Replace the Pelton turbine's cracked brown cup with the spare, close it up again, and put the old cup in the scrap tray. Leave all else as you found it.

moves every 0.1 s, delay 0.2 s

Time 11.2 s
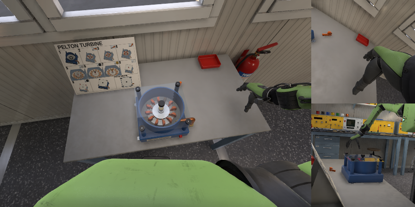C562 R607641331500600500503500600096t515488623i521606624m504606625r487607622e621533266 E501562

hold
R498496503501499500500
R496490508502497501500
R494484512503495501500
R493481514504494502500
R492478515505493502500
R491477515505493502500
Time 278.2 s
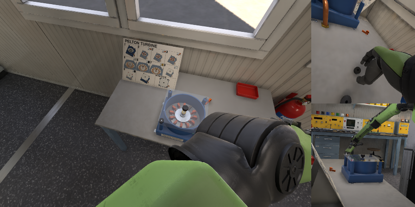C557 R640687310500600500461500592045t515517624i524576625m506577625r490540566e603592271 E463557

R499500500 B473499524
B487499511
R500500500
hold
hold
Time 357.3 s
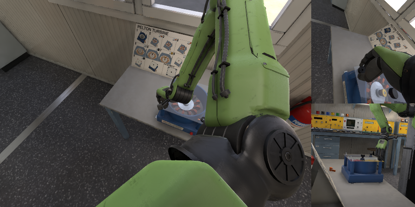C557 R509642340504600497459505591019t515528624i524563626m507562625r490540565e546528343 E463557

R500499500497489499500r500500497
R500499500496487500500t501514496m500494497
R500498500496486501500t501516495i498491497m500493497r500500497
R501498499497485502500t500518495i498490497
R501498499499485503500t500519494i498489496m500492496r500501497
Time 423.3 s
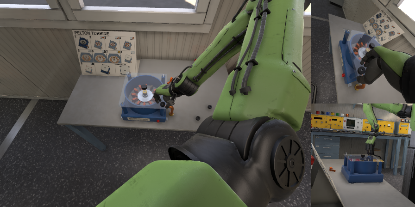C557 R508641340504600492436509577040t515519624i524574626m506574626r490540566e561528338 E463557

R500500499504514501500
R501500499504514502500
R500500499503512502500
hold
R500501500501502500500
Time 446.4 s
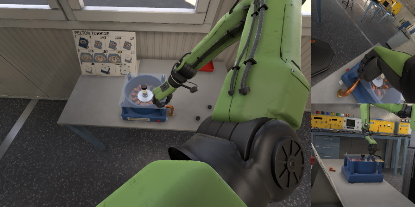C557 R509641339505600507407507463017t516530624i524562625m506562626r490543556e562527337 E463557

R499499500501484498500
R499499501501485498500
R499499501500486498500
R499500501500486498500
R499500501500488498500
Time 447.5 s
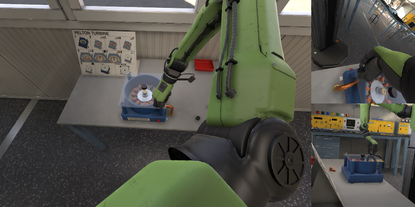C557 R510640339505599509429510431019t516528624i524562625m506562626r490543556e548524341 E463557

Rt500497500i500503500m500503500
Rt500496500i500503500m500503500
Rt500491500i500510500m500510500r500499503
Rt500494500i500511500r500499505
Rt499496500i500507500r500499506
Rr500499506
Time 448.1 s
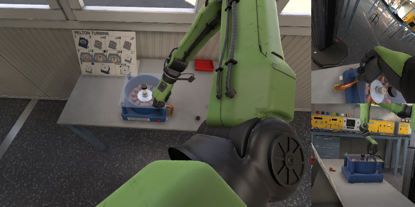C557 R509640340506599510428511431037t516521624i524573625m506572626r490542558e548523341 E463557

Ri500499500m501501500r500499505
R500499499500503500500
R500499499500509501500
R500499500501513501500r500500501
R500500500501514501500
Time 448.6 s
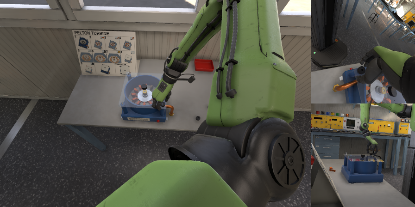C557 R510640339506599510424511435040t515519624i524574625m507574626r490541565e550524341 E463557

R500500500500515502500
R500500500499515502500
R500500500499516502500
R500500500499516502500
R500500501498516503500
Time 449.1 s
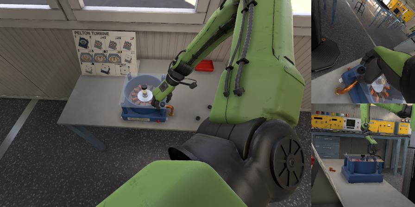C557 R509640339505600508409508459040t515519624i524574625m507574626r490541566e560526338 E463557

R500500501498517503500
R500500501497518503500
R500500500497518503500
R500501500497518502500
R500501500497518502500
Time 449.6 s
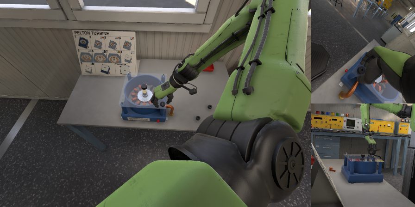C557 R509640339502600502401502489040t515519624i524574625m507574626r490541566e571531334 E463557

R500501500498518502500
R500501500500518501500
R500501499501518500500
R500500499502519499500
R500499499501519499500
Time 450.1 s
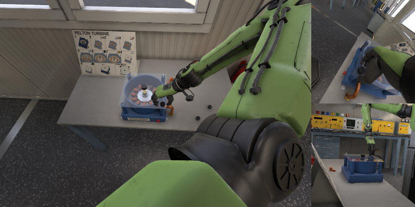C557 R508641340500600499402500522040t515519624i524574625m507574626r490541566e578535331 E463557

R500498500499518500500
R500498501497518500500
R500499501496518500500
R500499501496518499500
R499499500496517497500
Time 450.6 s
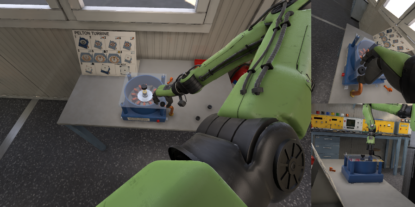C557 R508640340500600497416502554040t515519624i524574625m507574626r490541566e579536330 E463557

R499499500497517496500
R499500500499516495500
R500501500500516496500
R500500499502516497500
R500500499503515498500
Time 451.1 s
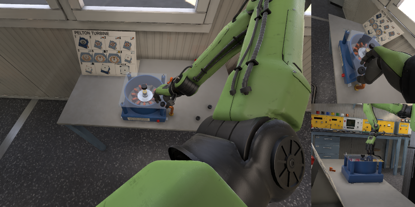C557 R508640340504600492436509577040t515519624i524574625m507574626r490541566e564529337 E463557

R500500499503514499500
R500500500504514501500
R500500499504514502500
R500500499502509502500
R500500500501504501500
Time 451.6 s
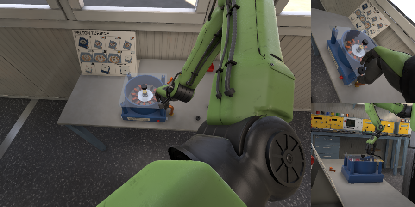C557 R508640340503600497457504590040t515519624i524574625m507574626r490541566e551527341 E463557

hold
Rt500501500i500498500m500498500
Rt500505500i500495500m500494500
Ri500495500
Rt500504500i500494500m500494500
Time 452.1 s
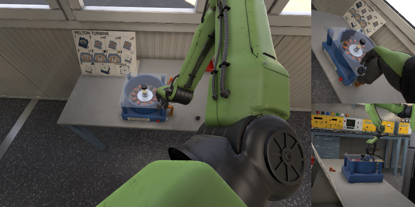C557 R508640340502600498462502593036t515521624i524572625m507572626r490541566e546528343 E463557

Rt500504500i500494500m500494500
Ri500494500m500494500
Rt500504500i500494500m500494500
Rt500504500i500494500m500494500
Rt500501500i499499499m500499499
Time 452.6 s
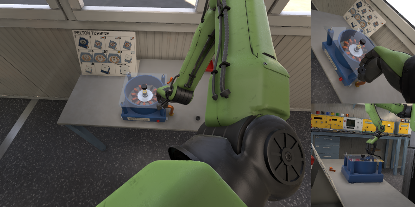C557 R508640340502600498462502593022t515527624i524563626m507563626r490541566e546528343 E463557

R500500499499496499500t500506499i499497499m499496498
R500500499497491498500t501514496i498493497m499493496r500500497
R500500499496487498500t502521493i498489496m499489495
R500500500496486498500i498489496r500500497
R500499500497485500500t501520494i498488497m500489496r500500497
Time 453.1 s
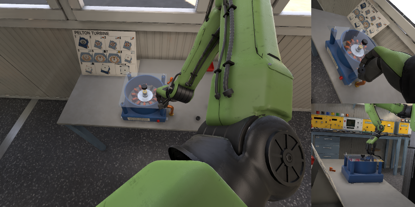C557 R508640340504600495452506588018t516529624i524562625m506561625r490541564e552527341 E463557

R500499499497484501500t500519494
R500499499498484503500r500500497
R500499499499484504500
R500499499501483504500r500501497
R500500499502483504500
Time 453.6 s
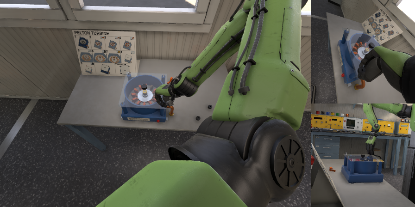C557 R508640340503600493429507570017t516529624i524562626m506561625r490541560e570531335 E463557

R500500498503483503500
R500501498504482502500r500501498
R500502499504482500500
R499502499503482499500
R499502499502481500500
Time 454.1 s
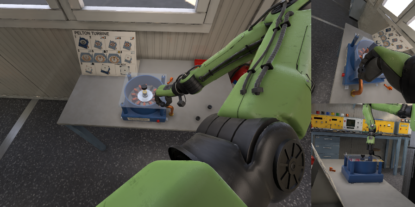C557 R508641340500600499410500544017t516529624i524561626m506561626r490542556e580537330 E463557

R500502500499481501500
R501501500498482500500
R501501500499482499500
R501500500500481499500t500521493i499490496m500491496r500501500
R501500500502481499500
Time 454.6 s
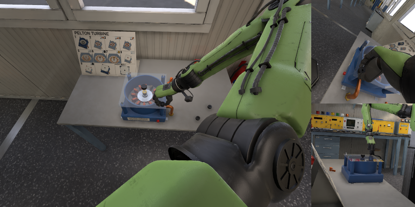C557 R508641339500600499401500512017t515528624i523560626m506560625r490542556e576534332 E463557

R501500500503482498500
R500499500503482497500
R500499500503482497500
R500499500503483497500
R500499500502483497500
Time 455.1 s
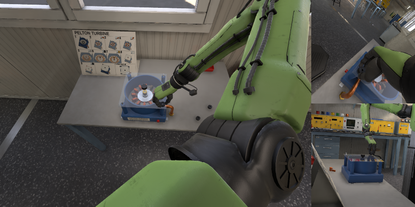C557 R509640339503600504403504478017t515529624i525561625m506561626r490543556e568529335 E463557

R500499500502483497500
R499499500502484497500
R499499500501484497500
R500499500501485498500
R499500500501485498500
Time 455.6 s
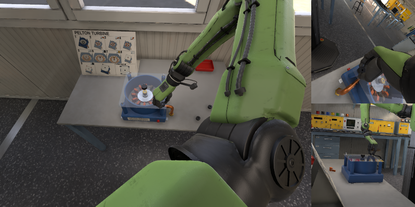C557 R509640339505599509414509450017t514529624i525561625m506562626r490543556e557525339 E463557

R500500500500486498500
R500500500500487498500
R499500500500491499500
Rt502520493m499489495
hold
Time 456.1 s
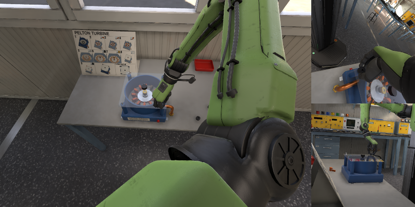C557 R510640339505599510428510431017t514529624i525561625m506561625r490543556e549524341 E463557

hold
Rt501513497i498493498m500493498
Rt500503500i500498500m500498500
Rt500499500i500501500m500501500
R500500501t500498500i500502500m500503500
Rt500497499i500504499m500504499
Rt500495500i500507500m500507500r500499501
Rt500493500i500512500m500510500r500498505
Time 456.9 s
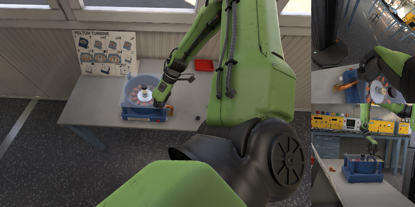C557 R509640339505599510428511431023t514526624i525564625m506564626r490543556e548523341 E463557

Rt501495500i499509500r500497506
Rr500498506
Rr500499505
R500500500500501500500r500500504
R500500500500506500500i500499500
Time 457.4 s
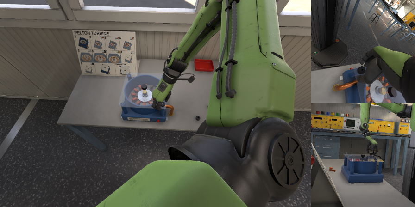C557 R510640339505599510428511431040t515520624i524575625m506574626r490540563e548523341 E463557

R500500500500511501500
R500499500500514501500
R500499500500515502500
R500500500500515502500
R500500500500516502500
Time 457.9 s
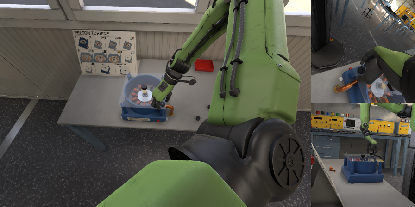C557 R509640339506599509417510446039t515520624i524574625m506574626r490540566e555525340 E463557

R500500500499516502500
R500500500498516502500
R500500500498517503500
R500500500498517503500
R500500501497518503500
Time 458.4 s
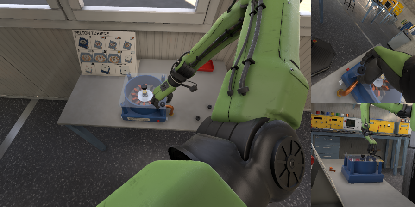C557 R509640339504600505404505473039t515520624i524574625m506574626r490540566e566528336 E463557

R500501501497518502500
R500501501497518502500
R500502500498518502500
R500502500499518502500
R500501500500518501500
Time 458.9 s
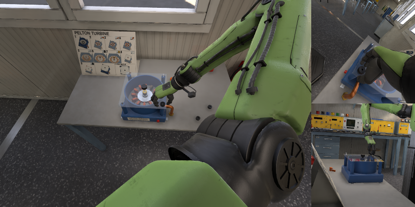C557 R509641340501600500400501502039t515520624i524574625m506574626r490540566e573532333 E463557

R499500499501519499500
R499499499501519499500
R500498499500518500500
R500498500498518500500
R501499501497518500500
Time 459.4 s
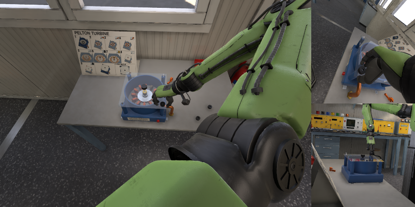C557 R509641340500600500408500539039t515520624i524574625m506574626r490540566e580537330 E463557

R500499501496518499500
R499499500496517498500
R499499500496517496500
R499500500498517495500
R498500500500516495500
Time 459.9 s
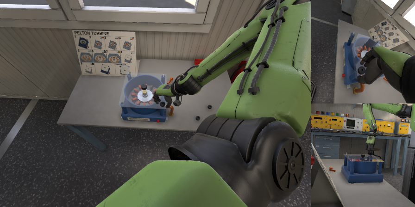C557 R508640340502600493425506566039t515520624i524574625m506574626r490540566e573533334 E463557

R498500499502516497500
R499501499503516498500
R500501499503515499500
R500500499503514500500
R500500499504513501500
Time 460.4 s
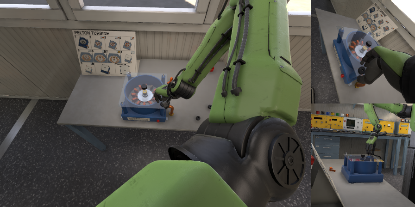C557 R508640340505600494448507585039t515520624i524574625m506574626r490540566e554527341 E463557

R501500499503512502500
hold
hold
R500500500
Rt500504500i500496500m501495499
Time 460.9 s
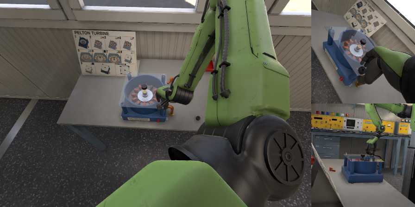C557 R508640340502600498462503592039t515520624i524574625m506574626r490540566e546528343 E463557

hold
Rt500504500i500496500m500495500
Rt500503500i500496500m500496500
Rt500503500i500496500m500496500
Rt500503500i500496500m500495500
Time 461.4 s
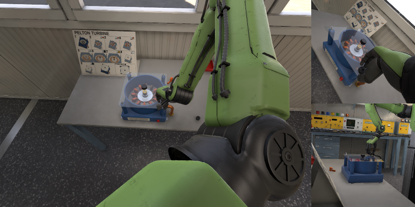C557 R508640340502600498462503592030t515524624i524569625m506568625r490540566e546528343 E463557

Rt500503500i500496500m500496500
Rt500503500i500496500m500496500
Rt500504500i500496500m500501500
Rt500501500i500495500m500501500
Rt500505499i499498499m500497499
Rt501512497i498495498m499493498r500500497
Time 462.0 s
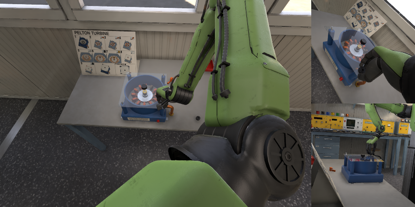C557 R508640340502600498462503592021t515528624i524563626m507565625r490540566e546528343 E463557

R500500500500499499500
R500500500499494498500t501513496i499494498m500493498r500500497
R500500501497489498500i499493498r500500497
R500500501496487498500t501514496i499492498m500493498
R500499501496486499500r500500497
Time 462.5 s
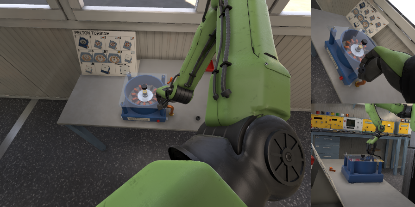C557 R508641340504600496454505589018t516529624i523562625m506563625r490540562e550527342 E463557

R500499500496485501500t499516495m500493497r500501497
R501499500497484502500i499491497
R501500500499484504500t499515496i499493498r500501497
R501500500500483505500t499517495i499491497
R501500499502483505500t499519494i498490497m499492497r500501498
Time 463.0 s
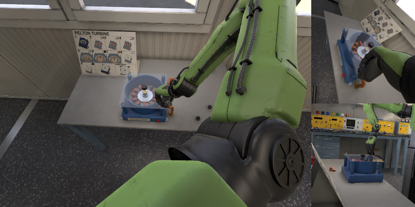C557 R509641340504600492432509573018t517529624i524562625m507562625r490541558e567530336 E463557

R500499499504483504500t499520493m499491496
R500500499504482502500i498489496r500501499
R500501500504482501500t499518494
R499501500504482500500t498513496i499492497m500493497
R499502500503482499500t498514496
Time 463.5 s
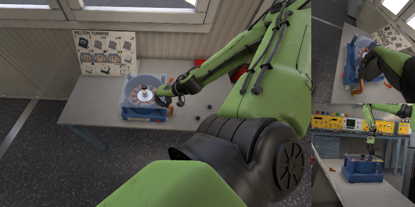C557 R509641340500600498412501547017t516530624i524562625m506562625r490543555e580537330 E463557

R499502501500481500500
R500502502498481501500t499517494i498492497m500492497
R500501501499482500500t500520493i498492497m500492497
R500500501500482499500t500521493i498491497
R500499501501482499500
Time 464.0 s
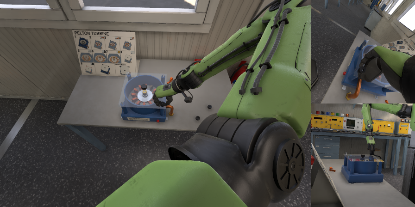C557 R508641340500600500401500515017t515529624i524561625m506562625r490543555e577535332 E463557

R500499500502482498500
R500499500503482498500
R499499500503482497500
R499499500503482497500
R499499500502482497500
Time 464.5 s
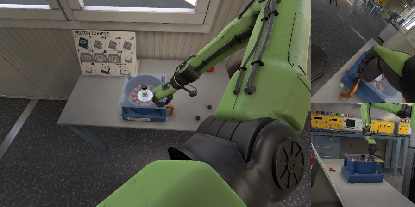C557 R509641339503600504402503482017t515530624i524562625m506562625r490543555e569530335 E463557

R499499500502483497500
R499499501502484497500
R499499500501484498500
R499499500501484498500
R499499500501485498500
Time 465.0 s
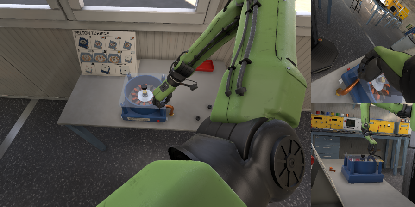C557 R510641339505600508412508453017t515530624i524562625m506562625r490543555e559526339 E463557

R498499500500486498500
R499499500500486498500
R498499500500488498500
R498499500500493499500
hold
